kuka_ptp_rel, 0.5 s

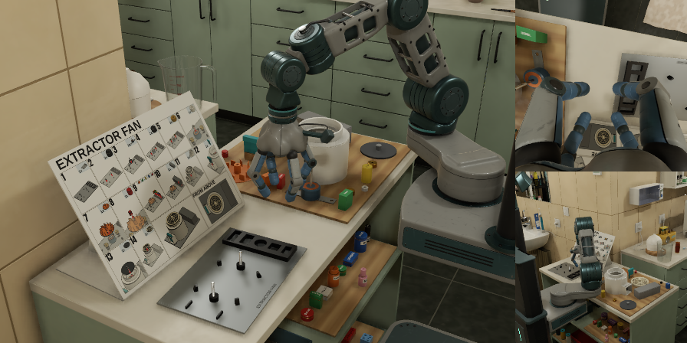R joints 40 -98 23 95 -1 62 4, 401 240 117, 0 1 -100, 58 81 0, 57, tips 0 -38 157, 38 0 158, 0 38 157, -38 0 157. Torso joints 520. Base. Camera -175 1286 797, 46 -75 -47, -86 -51 -1

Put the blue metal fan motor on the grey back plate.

PTP_REL {A1 10.53, A2 -1.38, A3 -9.30, A4 12.29, A5 0.69, A6 -3.12, A7 -14.99}
GRIP(57.4)
